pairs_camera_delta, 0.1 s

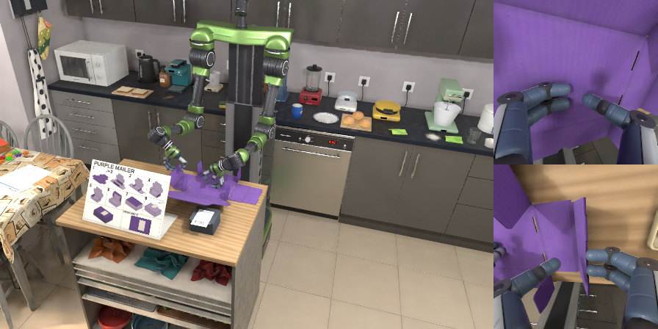R -393 36 2187, 12 87 47, -95 -3 30, 33, tips 0 -29 130, 12 21 126, -12 21 126. L -202 115 2177, -36 75 56, -89 -45 2, 16, tips 0 17 130, 12 -16 131, -12 -16 131. Base. Camera 1249, 4 -85 -52

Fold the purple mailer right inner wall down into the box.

R: position x=+19 y=+9 z=-2 rotation rx=-0.3 ry=+0.6 rz=-0.9 thumb thumb_x=+0 thumb_y=+0 thumb_z=+0 index index_x=+0 index_y=+0 index_z=+4 middle middle_x=+0 middle_y=+0 middle_z=+4 | L: position x=-1 y=+11 z=+10 rotation rx=+1.2 ry=-0.6 rz=+1.6 grip=+4 thumb thumb_x=+0 thumb_y=+0 thumb_z=+1 index index_x=+0 index_y=-5 index_z=+2 middle middle_x=+0 middle_y=-4 middle_z=+3 | base forward=+0 left=+0 turn_left=+0.0
